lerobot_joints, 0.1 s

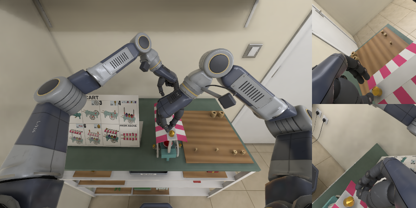R joints 35 91 -59 101 119 -89 -31, 352 -44 293, 0 0 -100, -26 97 0, 0, tips 17 42 124, 24 52 126, 6 49 125, -10 41 62, -21 40 56. L joints 9 101 -76 52 117 -82 -46, 542 -55 296, 0 0 -100, 5 100 0, 25, tips 15 -27 124, 23 -67 125, 6 -67 125, -10 -39 64, -22 -40 58. Torso joints 538. Base. Head 0 41. Camera 119 -1 607, 75 0 -66, 0 -100 0
{"right_j1.pos": 35.5, "right_j2.pos": 90.7, "right_j3.pos": -58.7, "right_j4.pos": 101.4, "right_j5.pos": 118.9, "right_j6.pos": -89.3, "right_j7.pos": -31.1, "right_grip.pos": 0, "right_thumb_x.pos": 16.7, "right_thumb_y.pos": 42.3, "right_thumb_z.pos": 123.8, "right_index_x.pos": 24.0, "right_index_y.pos": 51.5, "right_index_z.pos": 125.7, "right_middle_x.pos": 6.5, "right_middle_y.pos": 49.2, "right_middle_z.pos": 124.7, "right_ring_x.pos": -10.3, "right_ring_y.pos": 41.0, "right_ring_z.pos": 62.4, "right_little_x.pos": -21.3, "right_little_y.pos": 40.1, "right_little_z.pos": 56.1, "left_j1.pos": 8.5, "left_j2.pos": 101.1, "left_j3.pos": -75.7, "left_j4.pos": 51.6, "left_j5.pos": 117.1, "left_j6.pos": -82.2, "left_j7.pos": -46.2, "left_grip.pos": 26, "left_thumb_x.pos": 15.0, "left_thumb_y.pos": -26.9, "left_thumb_z.pos": 123.8, "left_index_x.pos": 23.5, "left_index_y.pos": -67.1, "left_index_z.pos": 125.1, "left_middle_x.pos": 6.5, "left_middle_y.pos": -67.2, "left_middle_z.pos": 124.9, "left_ring_x.pos": -10.2, "left_ring_y.pos": -39.3, "left_ring_z.pos": 64.1, "left_little_x.pos": -21.8, "left_little_y.pos": -39.5, "left_little_z.pos": 57.9, "t1.pos": 538.1, "forward.pos": 0.0, "left.pos": 0.0, "turn_left.pos": 0.0, "pan.pos": 0.0, "tilt.pos": 41.3}

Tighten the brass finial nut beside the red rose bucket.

{"right_j1.pos": 35.5, "right_j2.pos": 90.7, "right_j3.pos": -58.7, "right_j4.pos": 101.4, "right_j5.pos": 118.8, "right_j6.pos": -89.3, "right_j7.pos": -31.1, "right_grip.pos": 0, "right_thumb_x.pos": 15.8, "right_thumb_y.pos": 44.7, "right_thumb_z.pos": 122.9, "right_index_x.pos": 23.4, "right_index_y.pos": 48.3, "right_index_z.pos": 124.3, "right_middle_x.pos": 6.5, "right_middle_y.pos": 48.4, "right_middle_z.pos": 123.8, "right_ring_x.pos": -10.3, "right_ring_y.pos": 41.1, "right_ring_z.pos": 62.5, "right_little_x.pos": -21.1, "right_little_y.pos": 40.1, "right_little_z.pos": 56.0, "left_j1.pos": 8.1, "left_j2.pos": 101.8, "left_j3.pos": -75.2, "left_j4.pos": 50.6, "left_j5.pos": 117.2, "left_j6.pos": -83.2, "left_j7.pos": -46.2, "left_grip.pos": 26, "left_thumb_x.pos": 14.9, "left_thumb_y.pos": -27.0, "left_thumb_z.pos": 123.8, "left_index_x.pos": 23.5, "left_index_y.pos": -67.2, "left_index_z.pos": 125.1, "left_middle_x.pos": 6.5, "left_middle_y.pos": -67.3, "left_middle_z.pos": 124.9, "left_ring_x.pos": -10.2, "left_ring_y.pos": -39.3, "left_ring_z.pos": 64.5, "left_little_x.pos": -20.8, "left_little_y.pos": -39.5, "left_little_z.pos": 58.9, "t1.pos": 538.0, "forward.pos": 0.0, "left.pos": 0.1, "turn_left.pos": 0.0, "pan.pos": 0.0, "tilt.pos": 41.3}
